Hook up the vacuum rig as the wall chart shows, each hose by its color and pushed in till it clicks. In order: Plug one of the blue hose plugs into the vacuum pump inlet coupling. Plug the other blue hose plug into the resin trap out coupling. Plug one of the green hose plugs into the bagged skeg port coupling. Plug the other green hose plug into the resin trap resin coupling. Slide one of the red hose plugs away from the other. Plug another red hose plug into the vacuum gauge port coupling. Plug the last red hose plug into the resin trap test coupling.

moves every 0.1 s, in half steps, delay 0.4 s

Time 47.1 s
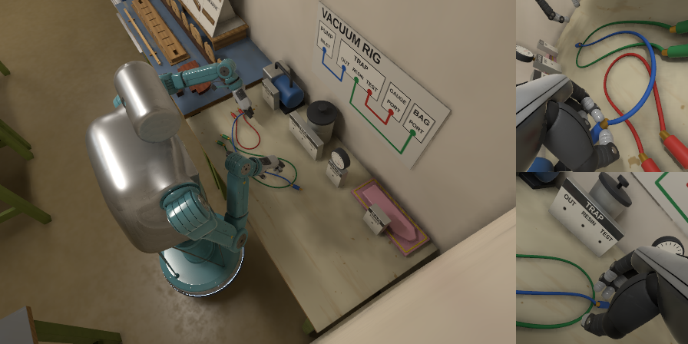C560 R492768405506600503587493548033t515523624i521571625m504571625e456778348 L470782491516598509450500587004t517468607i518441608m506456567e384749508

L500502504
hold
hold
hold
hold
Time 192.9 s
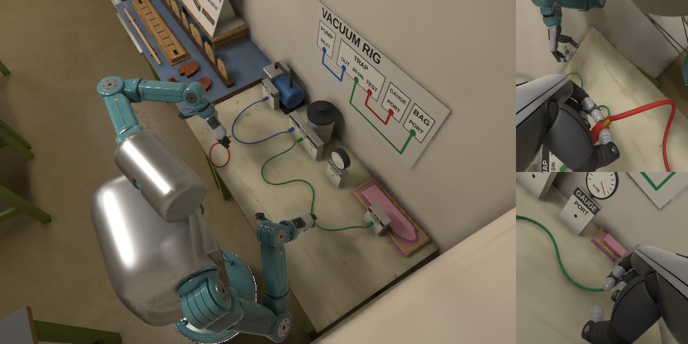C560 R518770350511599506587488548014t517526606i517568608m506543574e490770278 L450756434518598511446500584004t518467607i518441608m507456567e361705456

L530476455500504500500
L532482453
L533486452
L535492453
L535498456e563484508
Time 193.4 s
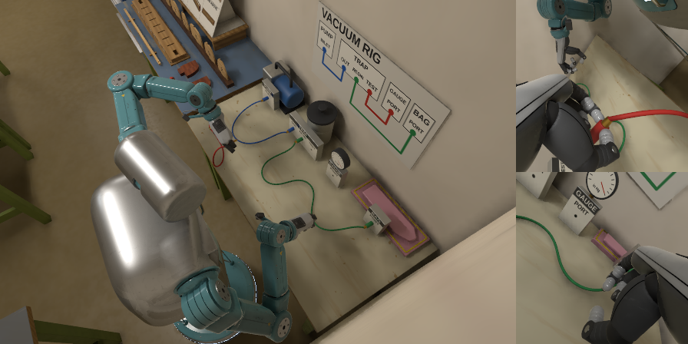C560 R518770350511599506587488548014t517526606i517568608m506543574e490770278 L456748425518598511449500586004t518467607i518441608m507456567e371704461

L535500456
L533498455
L535498456
L536498457
L538498459
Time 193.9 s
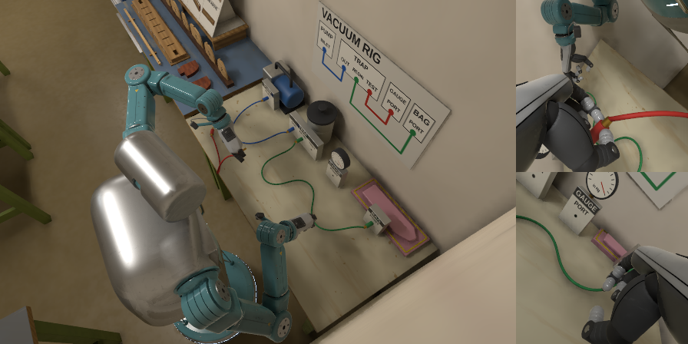C560 R518770350511599506587488548014t517526606i517568608m506543574e490770278 L466745411518598510450500587004t518467607i518441608m507456567e387701465

L538498461
L535498464e555486490
L532500467
L531500469
L528502472
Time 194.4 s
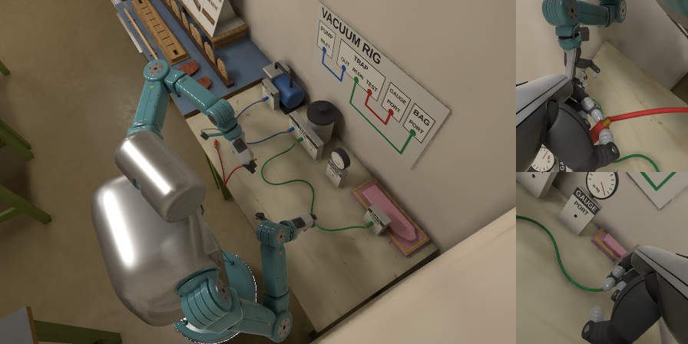C560 R518770350511599506587488548014t517526606i517568608m506543574e490770278 L476744400518598510450500587004t518467607i518441608m507456567e404698465

L524500476
L519500479
L511500488
L504500496
hold
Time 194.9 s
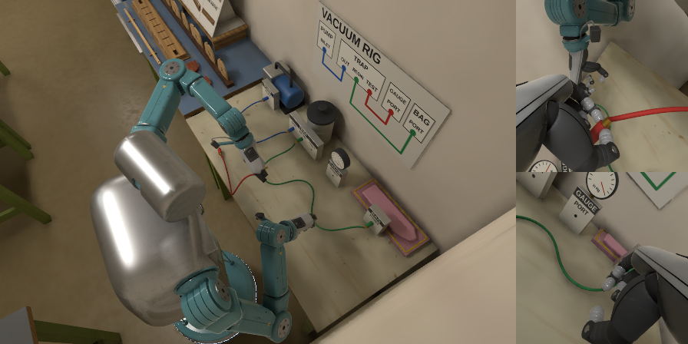C560 R518770350511599506587488548014t517526606i517568608m506543574e490770277 L484744392518598510450500587004t518467607i518441608m507456567e418695462

hold
hold
hold
L513502501500502500500
L527504500
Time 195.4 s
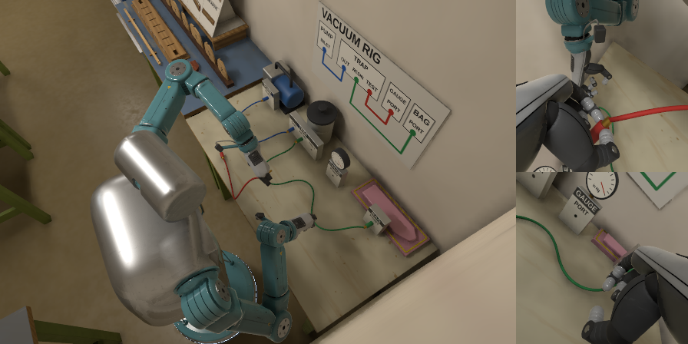C560 R518770350511599506587488548014t517526606i517568608m506543574e490770277 L487744388518598510450500587004t518467607i518441608m507456567e422695460

L537506498
L541508499
L544512499e531500487
L547516502t500497498m500500499
L551518503
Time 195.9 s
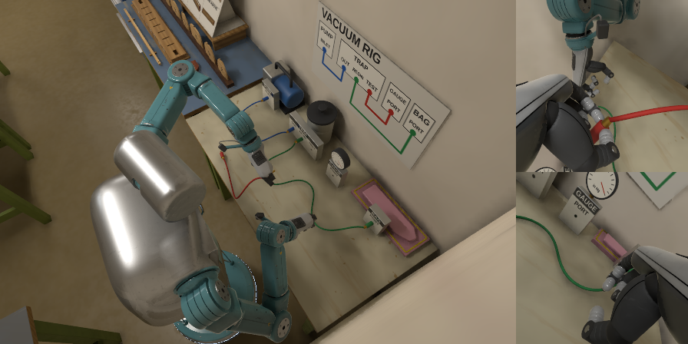C560 R518770350511599506587488548014t517526606i517568608m506543574e490770277 L491745388518598510451500587004t518467607i518441608m507456567e424696460

L550518502
L548522501i501505498
L548524503t500496498m500500499
L547528505i501506498m500499498
L544530505t500495497i501506497
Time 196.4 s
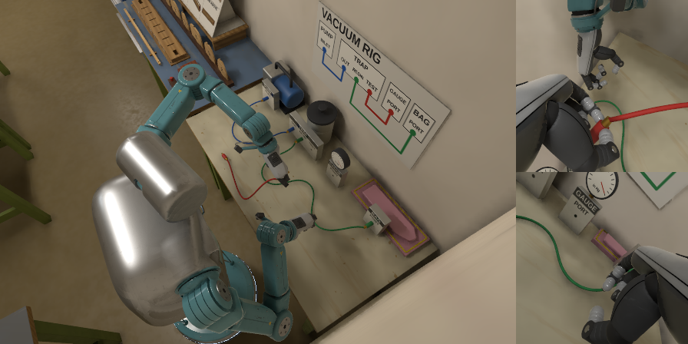C560 R518770350511599506587488548014t517526606i517568608m506543574e490771278 L503749389518598510451500587004t518467606i518441608m507456566e433697456

L538532505t500494497i501507497m500499498
L537536507
L536540508e519518482
L533542508t501494497
L530546508
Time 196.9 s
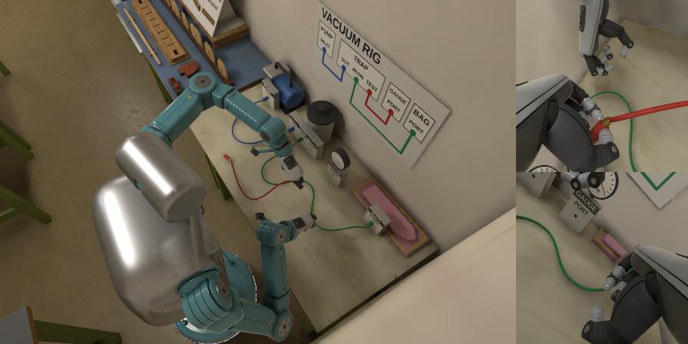C560 R518770350511599506587488548014t517526606i517568608m506543574e490771278 L516756390518598510451500587004t518467606i518441608m507455564e441702451

L527550509
L526548507500502500500
L520546505t500495498
L516544504t500496498i501506497
L513540506t500497498i501505497
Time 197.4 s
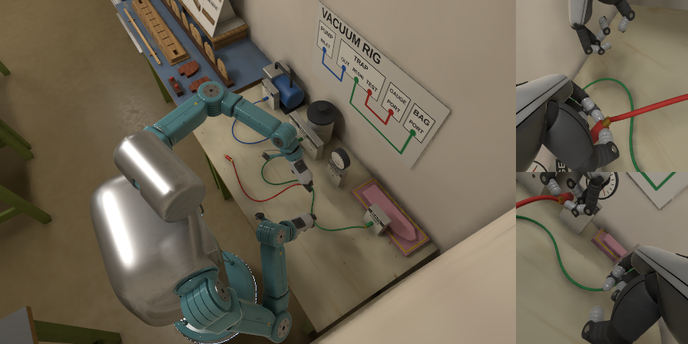C560 R518770350511599506587488548014t517526606i517568608m506543574e490770277 L524767392518598510451500587004t518467606i518441608m507455563e446708447

L512534505t500498499i501504498m500501501
L510528504m500501502
L504518501
Lm500500502
hold
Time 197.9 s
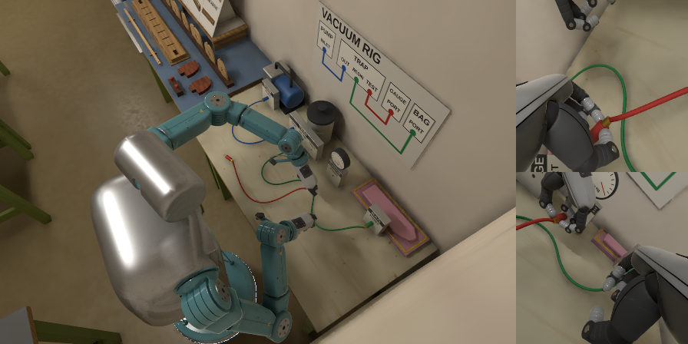C560 R518770350511599506587488548014t517526606i517568608m506543574e490770277 L529779393518598510452500588004t518467606i518441608m507455563e449717443

hold
L501500501
L504502504
L507502504499498501500
L510502504
L512502505
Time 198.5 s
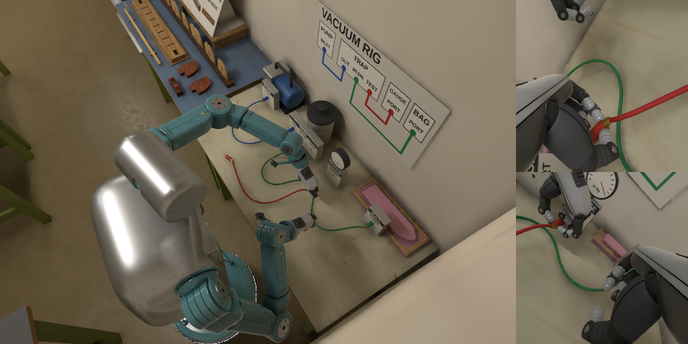C560 R518770350511599506587488548014t517526606i517568608m506543574e490770277 L530782394518598510452500588004t518467607i519441608m507455566e450719442

L510504507500500503500e510496492
L510504507
L512502505
L510502504
L509502505
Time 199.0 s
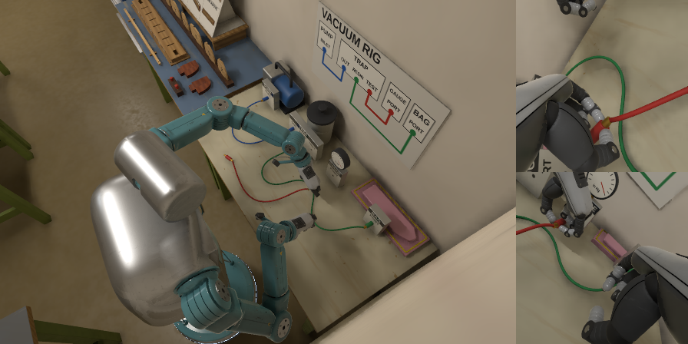C560 R518770350511599506587488548014t517526606i517568608m506543574e490770277 L532783395517598509451500587004t518467607i519441608m507455566e451720440

L509502505
L510502507
L509502505499500501500
L509502505
L510502507
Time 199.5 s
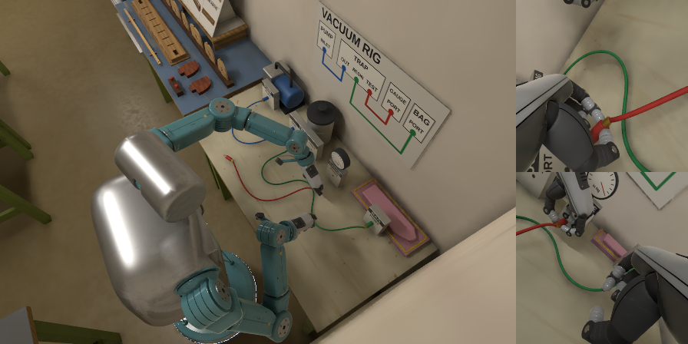C560 R518770350511599506587488548014t517526606i517568608m506543574e490770278 L535784396516598509451500587004t518467607i519441608m507455566e453720438

L510502507
L510500507500498500500
L510500507
L510500507
L512502505
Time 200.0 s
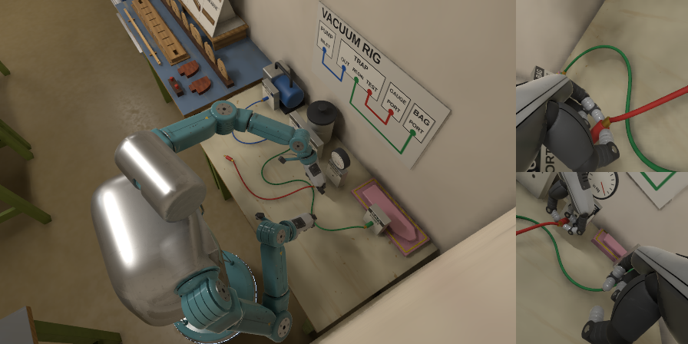C560 R518770350511599506587488548014t517526606i517568608m506543574e490770278 L537784398515598509451500587004t518467607i519441608m507455566e454721436

L512500505
L510500507
L510500507
L510502507
L509502505
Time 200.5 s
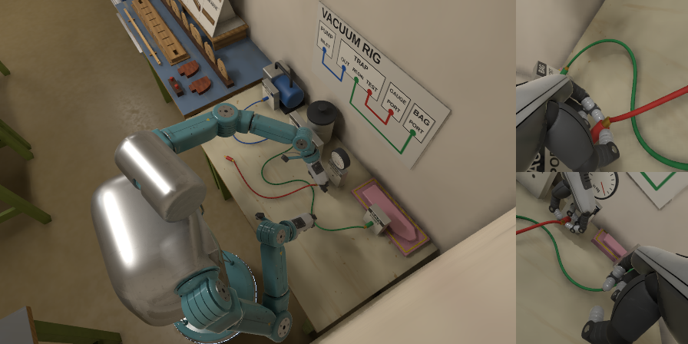C560 R518770350511599506587488548014t517526606i517568608m506543574e490770278 L540784400515598509450500587004t518467607i519441608m507455566e456722434

L509500505
L509500505
L512500505
L510500504
L506500503
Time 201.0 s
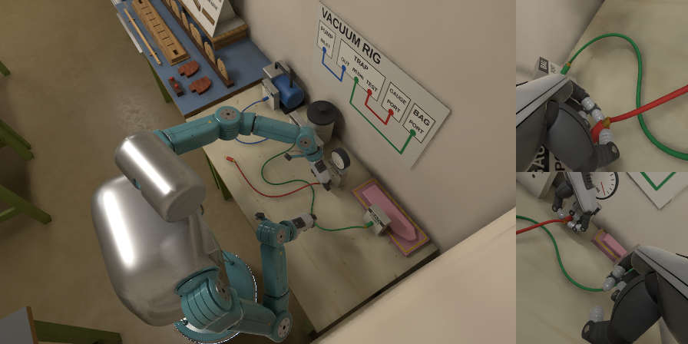C560 R518770350511599506587488548014t517526606i517568608m506543574e490770278 L543785401515598509450500587004t518467607i519441608m507455566e457723431

L501500501
hold
hold
hold
L501498501
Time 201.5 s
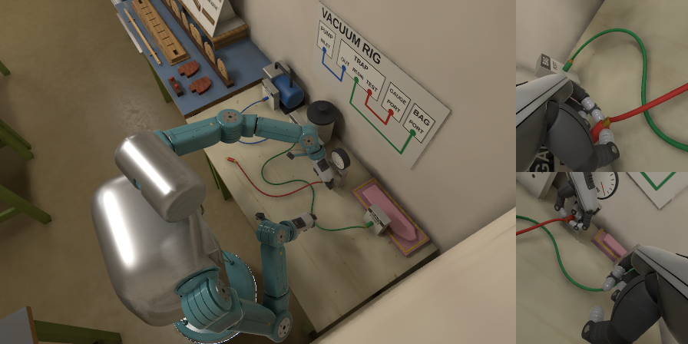C560 R518770350511599506587488548014t517526606i517568608m506543574e490770278 L545785402515598509450500587004t518467607i519441608m507455566e459723428

hold
L503498500
L503500500
L504500501
L503500503
L503500503
L503500503
hold
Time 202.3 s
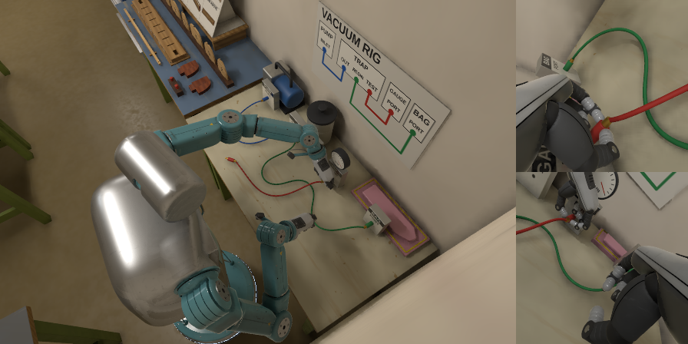C560 R518770350511599506587488548014t517526606i517568608m506543574e490770278 L545784403515598509450500587004t518467607i519441608m507455566e460723427

L503500500
L504500501
hold
L503500503
L503500503
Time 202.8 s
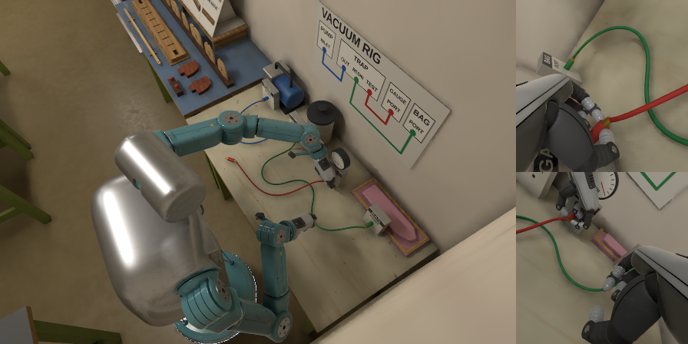C560 R518770350511599506587488548014t517526606i517568608m506543574e490770278 L546784403515598509450500587004t518467607i519441608m507455566e460723426

L503500503
hold
L503500503
hold
L506500503t501497498
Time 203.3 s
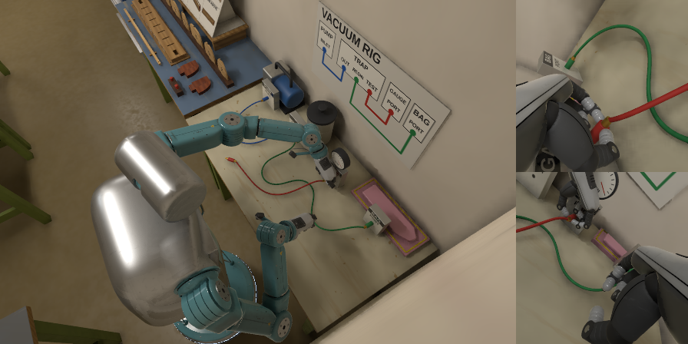C560 R518770350511599506587488548014t517526606i517568608m506543574e490770278 L547785404515598509450500587004t518467607i519441608m507455566e461723425

L506498503
L500500500t501496498i501505498m500500499
L497500500m500500498
hold
Li500506497m500500498
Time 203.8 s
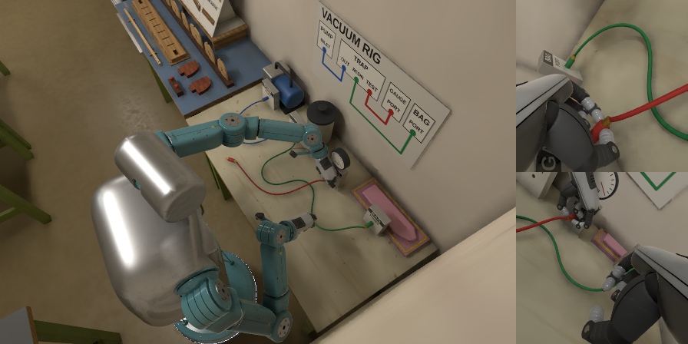C560 R518770350511599506587488548014t517526606i517568608m506543574e490770278 L547785404515598509450500587004t518467607i519441608m507455566e462723424

hold
hold
Lt500497498i501504498
Lm500500501
Lt500494497i501507497
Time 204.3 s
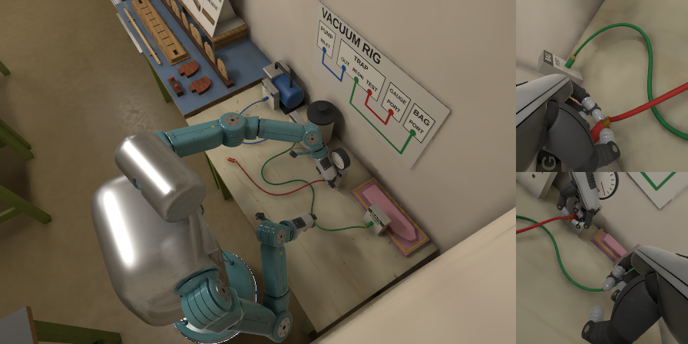C560 R518770350511599506587488548014t517526606i517568608m506543574e490770278 L547785404515598509450500587004t519467607i519441608m507455564e461723424

Lt500493497i501508496
Lt501492497i502509496
Lm500500499
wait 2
L501498501
hold
L504500501
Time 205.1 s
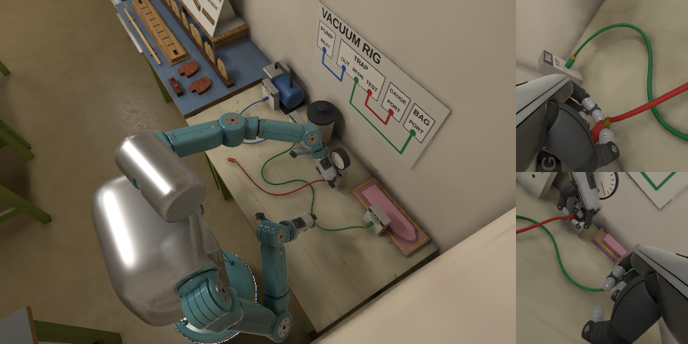C560 R518770350511599506587488548014t517526606i517568608m506543574e490770278 L547785404515598509450500587003t518467607i519442608m507455564e461723424

L506500503
Lt501491495i501509495
L504498504t500489494i501510494
L506500505t500487493i501512493
Lt500486493i502513492
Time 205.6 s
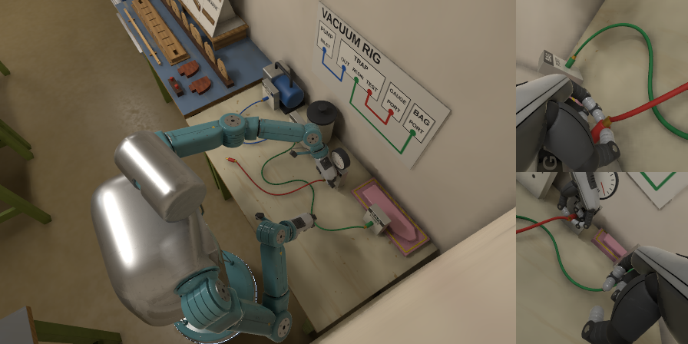C560 R518770350511599506587488548014t517526606i517568608m506543574e490770278 L548784404515598509450500587003t519467607i519442608m507455563e462723423

L504500504t501485492i503515491
L506498505t501483491i503516490
L506500505i503516490
L506500505
L506500505
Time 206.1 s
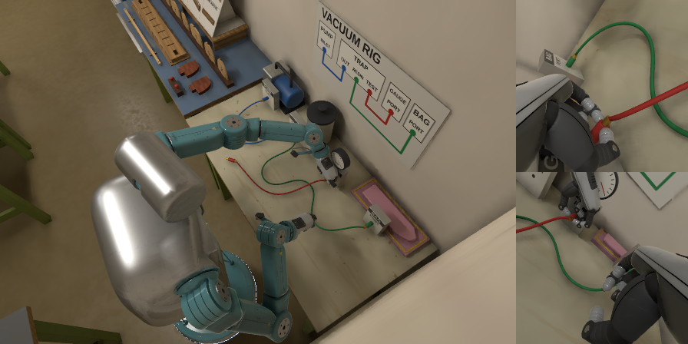C560 R518770350511599506587488548014t517526606i517568608m506543574e490770278 L548785404515598509450500587003t519467606i518442608m507455563e463723422

L507498507
hold
L506498508
L508500510
hold
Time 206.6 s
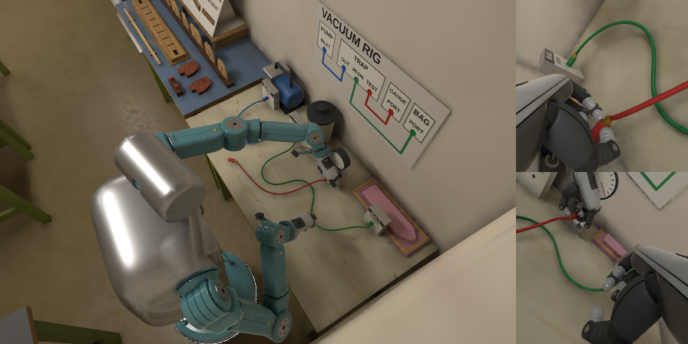C560 R518770350511599506587488548014t517526606i517568608m506543574e490770278 L549785404515598509450500587002t520466606i519442608m507455563e464723420

L510500509
hold
L506498508
L506498508
hold
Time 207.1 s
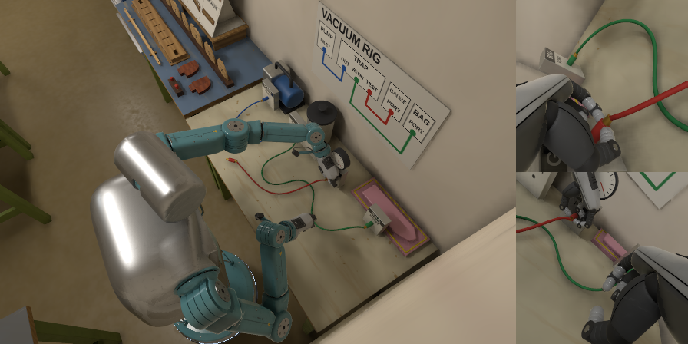C560 R518770350511599506587488548014t517526606i517568608m506543574e490770278 L550785405515598509451500587002t520466606i519442608m507455563e465723418

hold
hold
hold
hold
L502498507
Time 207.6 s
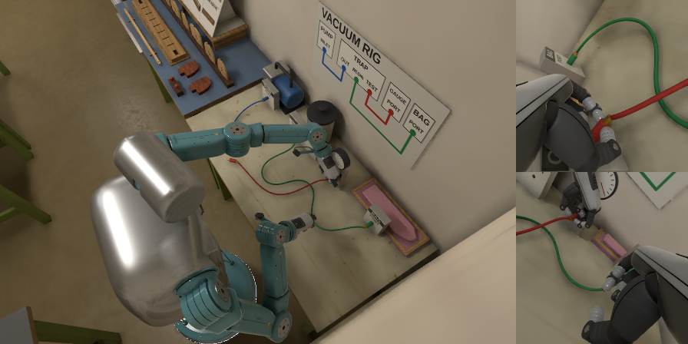C560 R518770350511599506587488548014t517526606i517568608m506543574e490770278 L550785405515598509451500587002t521466606i519443608m507455563e466722413

L500498506
L497500503
L496500502
L496500502
L496500502
L496500499t500488494i502513492m500499499
L494500497t500491496i501511494
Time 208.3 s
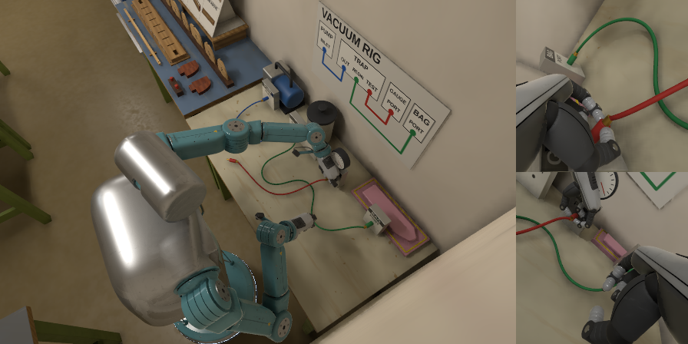C560 R518770350511599506587488548014t517526606i517568608m506543574e490770278 L550785405516598509450500587002t520466606i519442608m507455563e465723417

Lt501489495i502512493
L496500499t502487493i503514491
Lt502485492i503515490
Lt503484491i504517489
Lm500500501
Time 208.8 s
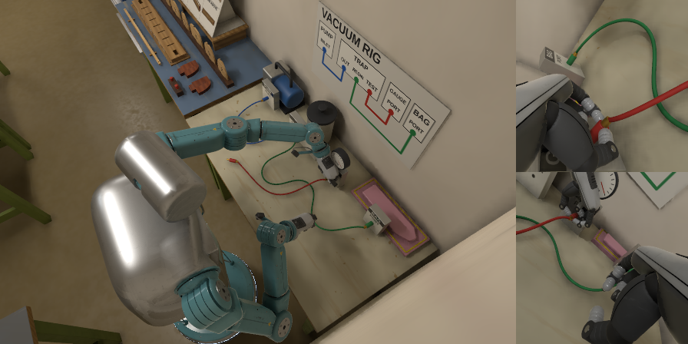C560 R518770350511599506587488548014t517526606i517568608m506543574e490770278 L549785405515598509450500587003t517466606i518442608m507455562e463723420

hold
hold
L499500499t501492496i502509495
L500500500t500501500i500501500m500500499
Li500499500
L501500499t500502500i500499500
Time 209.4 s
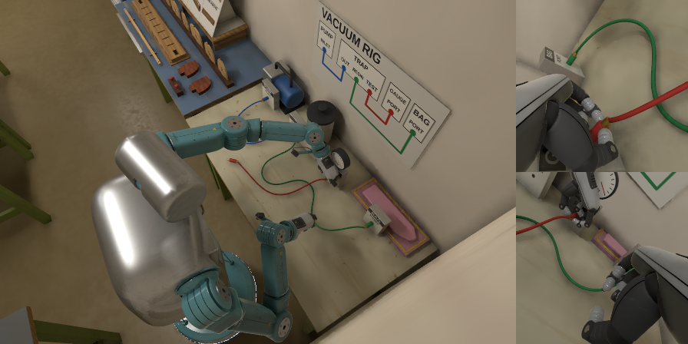C560 R518770350511599506587488548014t517526606i517568608m506543574e490770278 L549785405515598509450500587003t517466606i518442608m507455563e463723421

Lt500502500i500499499
L499498499t500503500i500498499
L494486497t500508500i499491499m500501505
L488472495i499493500m500501506
L484468494t500502500m500500506
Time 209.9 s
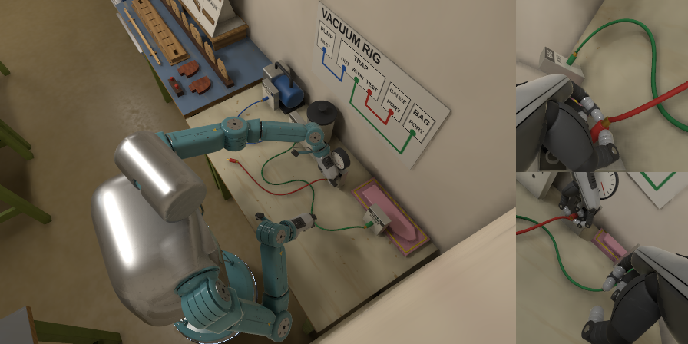C560 R518770350511599506587488548014t517526606i517568608m506543574e490770278 L549785405515598509450500587006t517468607i518440609m507454562e464723420

L483472492m500500506
L483478492m500500505
L483484495500498500500m499501505
L480488498500496500500
L476490500500492500500
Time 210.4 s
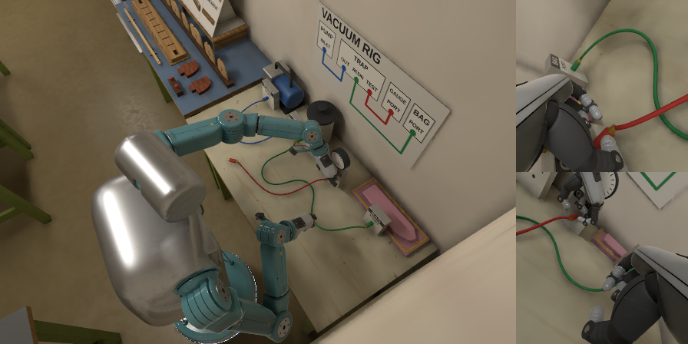C560 R518770350511599506587488548014t517526606i517568608m506543574e490770278 L547779404515598509450500587016t517475607i517432608m507455568e461721426

L470490503500488500500
L468490506500484500500
L464492510500480500500
L460492515501476499500
L458492519501474499500
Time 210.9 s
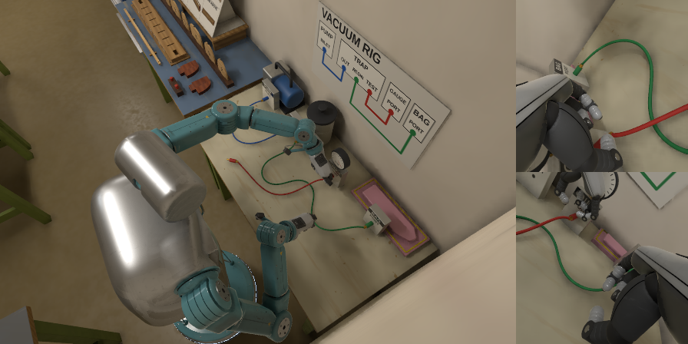C560 R518770350511599506587488548014t517526606i517568608m506543574e490770278 L541776403515598510446500584014t517474607i517432608m506456574e456719435

L457494520500472500500
L456496522500470500500
L456496522500470500500
L456496519500470500500
L460498517500472500500
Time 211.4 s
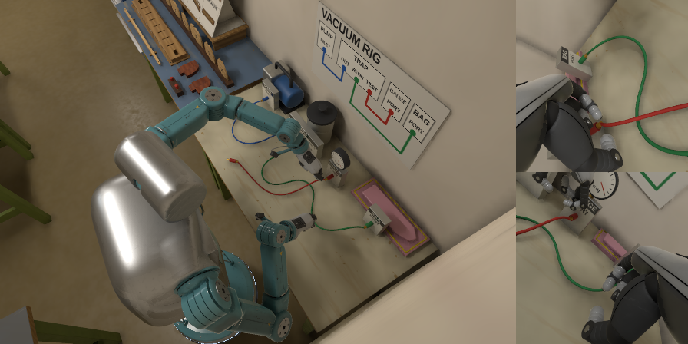C560 R518770350511599506587488548014t517526606i517568608m506543574e490770278 L531773407514598514430499571014t517474607i517432608m506456574e446714446

L464502516500472500500
L463504517500472500500
L463502517500474500500e472498515
L464502516500474500500
L464502516500474500500
